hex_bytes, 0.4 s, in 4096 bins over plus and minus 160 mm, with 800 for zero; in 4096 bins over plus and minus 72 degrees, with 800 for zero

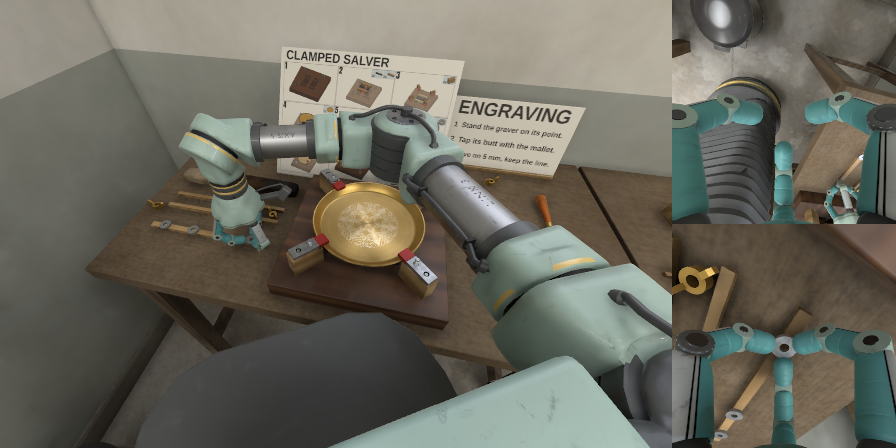R -182 473 363, 0 100 1, -22 1 -98, 18, tips 0 -17 132, 15 9 132, -14 8 132. L -535 331 172, 1 100 0, -53 0 85, 42, tips 0 29 133, 25 -15 132, -25 -14 133. Base. Head -17 49. Camera 1283, 0 75 66, 100 0 0

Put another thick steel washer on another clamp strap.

80A7FA566800800800FA880081F7EF7E17F77F18297F57EA800800800800800800B43800800800800800800800800800800800800800800
